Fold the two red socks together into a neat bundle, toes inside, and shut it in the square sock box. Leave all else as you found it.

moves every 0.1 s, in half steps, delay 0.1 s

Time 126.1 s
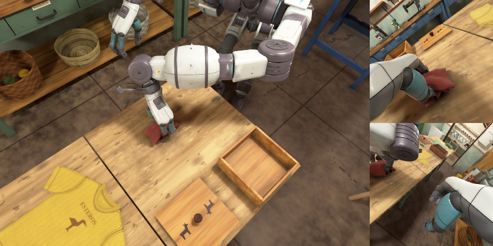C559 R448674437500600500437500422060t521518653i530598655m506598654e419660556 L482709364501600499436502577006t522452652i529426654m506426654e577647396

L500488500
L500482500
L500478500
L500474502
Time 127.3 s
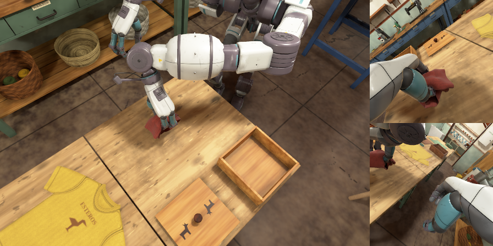C559 R448674437500600500437500422060t521518653i530598655m506598654e419661556 L483694363501600499436502577006t523452651i529426654m506426654e578640398

hold
hold
hold
hold
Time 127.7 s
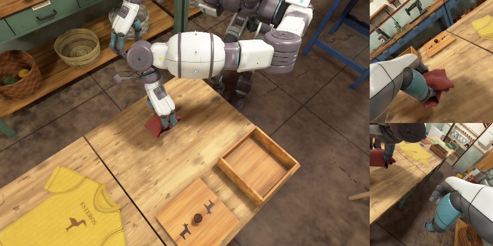C559 R448674437500600500437500422060t521518653i530598655m506598654e419660556 L483694363501600499436502577006t523452651i529426654m506426654e578639398

hold
L510486497500504500500
L517474493500508498500
L523466490500508500500
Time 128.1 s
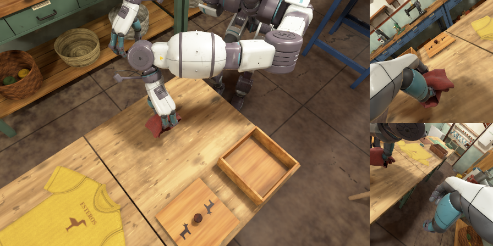C559 R448674437500600500437500422060t521518653i530598655m506598654e419660556 L485691362502600498438502579006t523452651i529426654m506426654e581638398

L525466490500510500500
L527464490500512500500
L531468489500512500500
L532476485502514500500e543480489
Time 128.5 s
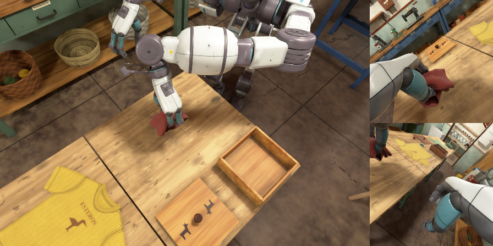C559 R448674437500600500437500422060t521518653i530598655m506598654e419660556 L491684360501600498445502583006t523452651i529426654m506426654e589634395

L534482483502516500500
L536486482500518500500
L540490482500518500500
L542492482500520500500
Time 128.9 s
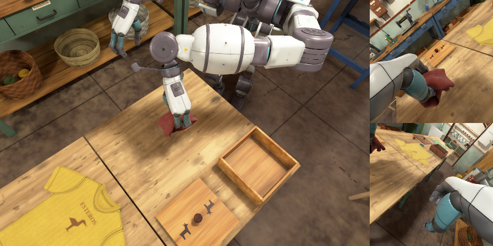C559 R448674437500600500437500422060t521518653i530598655m506598654e419660556 L498680356501600498456502590005t523452651i529426654m506426654e600631392

L544492483500522500500e567492486
L546490485500524502500e573492487
L548490485500526502500e577498486
L550494482502526500500e577506486
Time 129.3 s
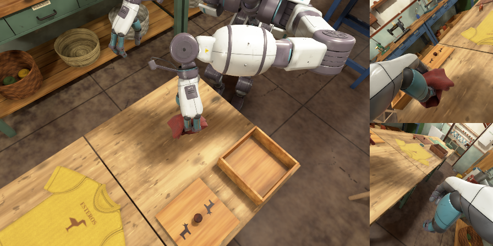C559 R448674437500600500437500422060t521518653i530598655m506598654e419660556 L508679353501600498473502596005t524452651i529426654m506427654e616630389

L550496480502526500500e573506489
L549496478500528500500e580506492
L552496480500530500500
L552496480500530502500e579532488
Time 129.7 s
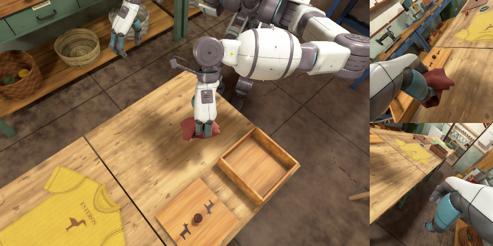C559 R448674437500600500437500422060t521518653i530598655m506598654e419660556 L519678349501600498494502600005t524452651i529426654m506427654e632632387

L551498478500528502500e577546486
L553502478502528500500e575544491
L553500478502528500500e574548493
L556498479500528502500e570548495
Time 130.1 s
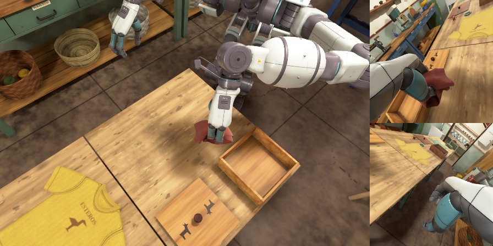C559 R448674437500600500437500422060t521518653i530598655m506598654e419660556 L530677344500600498516502599005t524452651i529426654m506427654e648641385

L556500479500528502500e571540501
L555500477500528500500e570528508
L553502476500530500500e564522510
L551502476502528500500
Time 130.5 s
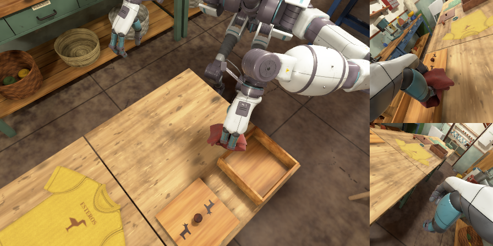C559 R448674437500600500437500422060t521518653i530598655m506598654e419660556 L542678339500600498537502593005t525452651i529426654m506427654e664648386

L553502476502526502500
L552502480500526502500
L548502483500526500500
L542502484500522500500
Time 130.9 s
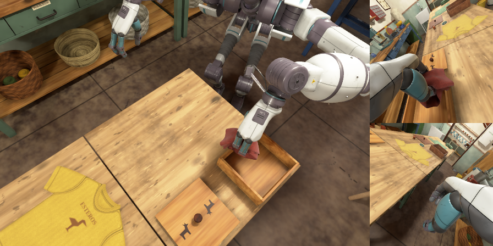C559 R448674437500600500437500422060t521518653i530598655m506598654e419660556 L553678335500600498554502584005t525452651i529426654m506427653e675653389

L538504482500520502500e541512514
L538508484502520500500
L536508484502518500500
L532510485500514500500
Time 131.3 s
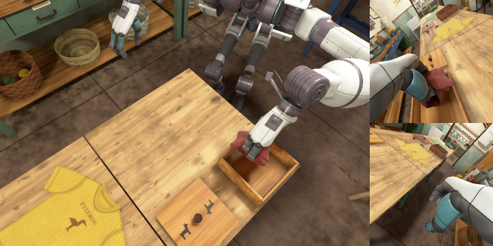C559 R448674437500600500437500422060t521518653i530598655m506598654e419660556 L561679331499600499566502575004t525452651i529426654m506427653e682656392

L528512488500512500500
L525522490500512500500
L521532491500510502500
L521536491500508500500
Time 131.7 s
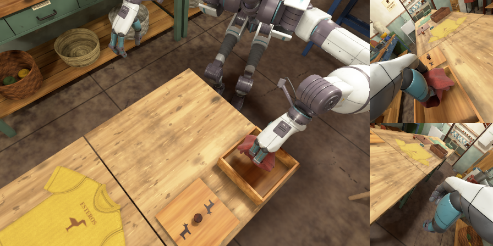C559 R448674437500600500437500422060t521518653i530598655m506598654e419660556 L567684329499600498572502569004t525451651i529426654m506427653e687660393

L517532491500508500500
L510520497
hold
hold
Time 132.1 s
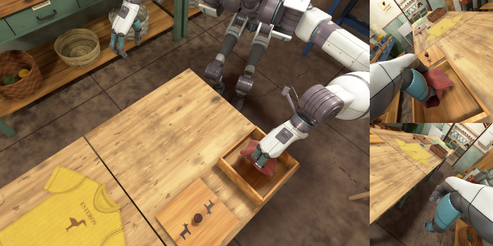C559 R448674437500600500437500422060t521518653i530598655m506598654e419660556 L569688328499600498575502566004t525451651i529426654m506427653e689663394

hold
hold
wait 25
L500506500e502496502
L500514500e502496502
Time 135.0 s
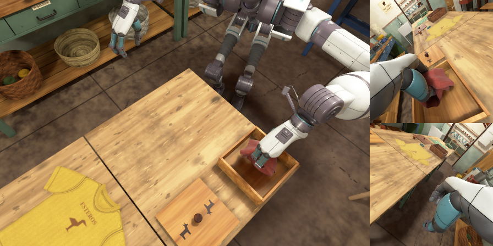C559 R448674437500600500437500422060t521518653i530598655m506598654e419660556 L569689328499600498575502567004t525451651i529426654m506427653e690663394

L500518500
L500522500
L502524498
L502526500
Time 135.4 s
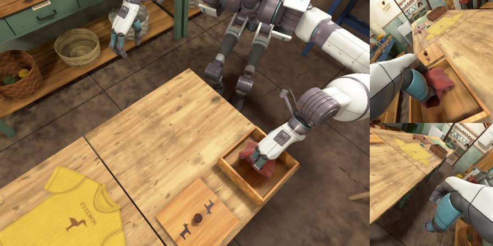C559 R448674437500600500437500422060t521518653i530598655m506598654e419660556 L569693328499600498575502567004t525451651i529426654m506427653e690664395

L500524500
L498524500
L498526500
L500526500502502500500
